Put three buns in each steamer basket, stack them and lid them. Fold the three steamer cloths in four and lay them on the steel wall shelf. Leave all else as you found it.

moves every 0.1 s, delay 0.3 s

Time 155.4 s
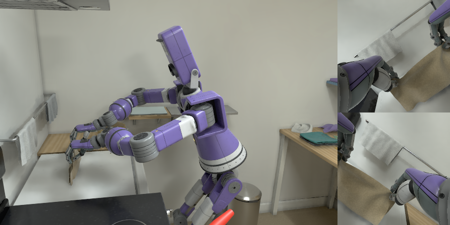C517 R379650596455588486416452475000t516540623i522553626m505555625r488552620e459603673 L389650549453588497588547506000t516457623i525448626m505449626r488453620e479607492

R503501500501500499500 L502501500
R505503501 L504503500500500499500
R508505501 L508506501
R510507501 L511508501
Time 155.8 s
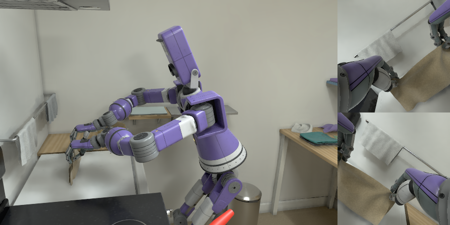C517 R379650596455588486416453475000t516540623i522553626m505555625r488552620e459603673 L389650549453588497588547506000t516457623i525448626m505449626r488453620e479607492

R514508501 L513509502
R516510502500500499500 L515510502500500499500e503503497
R517511503e506502507 L516511503
R516511504 L516511503
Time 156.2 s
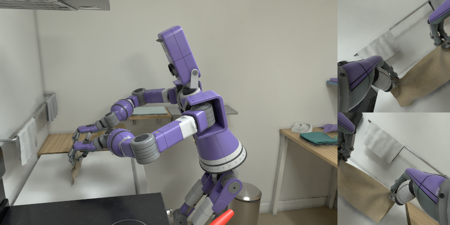C517 R383653596455588487415453475000t516540623i522553626m505555625r488552620e459604674 L393653550454588497588547506000t516457623i525448626m505449626r488453620e480608491

R517511503 L517511503500500499500
R518513503500500499500 L517512502
R517511503500500498500 L517511502500500499500
R516510502 L517511503500500499500
